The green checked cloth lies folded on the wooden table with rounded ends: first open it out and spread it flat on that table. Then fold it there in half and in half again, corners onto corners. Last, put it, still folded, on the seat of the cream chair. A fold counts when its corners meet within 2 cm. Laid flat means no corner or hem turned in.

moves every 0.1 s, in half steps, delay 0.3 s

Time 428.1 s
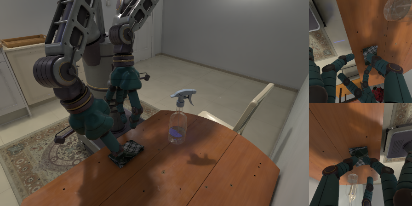C532 R459622370524596513443503582012t500477732i537664707m500517734r463664706e449469445 L469616403505596474560476423045t500538732i537336707m500465734r463336706e508474509

R501514504496504515500t500504500m500495500
R504524499503502509500t500504500m500496500
R503530497504500504500t500504500
R501526499t500504500
R501520504t500504500 L499500504
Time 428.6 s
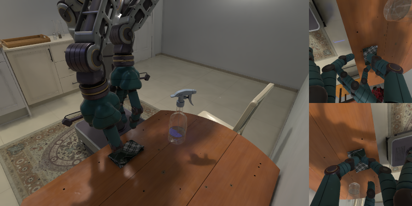C532 R458624371511599503449503586000t500482731i537664707m500511735r463664706e460469454 L469616404505596473560476423045t500538732i537336707m500465734r463336706e508473509

R500512503t500501500m500496499
R500508503t500502499i500497503m500494498r500493506
R500506503t500506497i500494505m500488495r500490508
Rt500511495i500490508m500482492r500490508
Rt500512495i500490508m500480491r500490508
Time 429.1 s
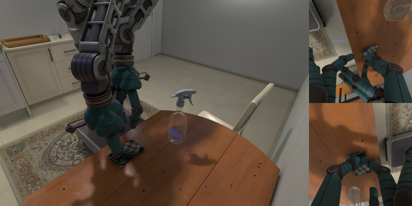C532 R459629371509599505449501586000t500485732i537664707m500510735r463664707e461473453 L468616404505596473560476424045t500538732i537336707m500465734r463336706e508473509

Ri500490508r500490507
Ri500490507r500489507
Ri500489507r500489507
Ri500491506r500489507
R500502503i500490506r500489506
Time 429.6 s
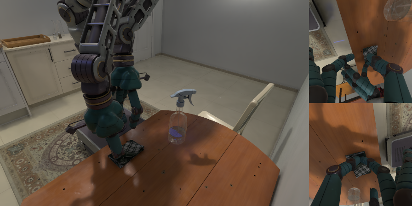C532 R459630371510599505449501586000t500486732i537648720m500508734r463646721e461473453 L468616403505596473560476423045t500538732i537336707m500465734r463336706e508473509

Ri500491505r500489506
Ri500495503r500491505
Ri500495502r500492504
hold
hold
